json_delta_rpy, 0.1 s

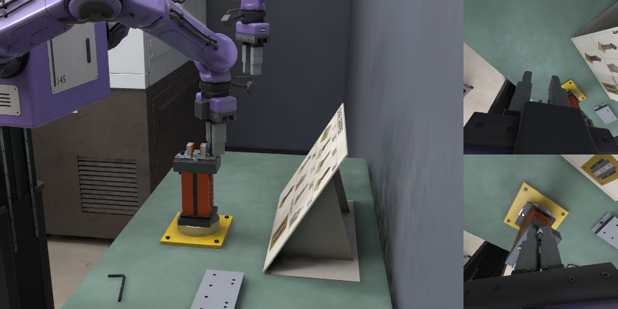R 459 21 204, 0 0 -100, 77 -64 0, 9. L 459 338 331, 0 0 -100, 72 -69 0, 28. Base. Camera 838 -1147 593, -27 91 -31, 96 28 0

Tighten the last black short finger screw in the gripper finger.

{"right": {"grip": 0.00}}
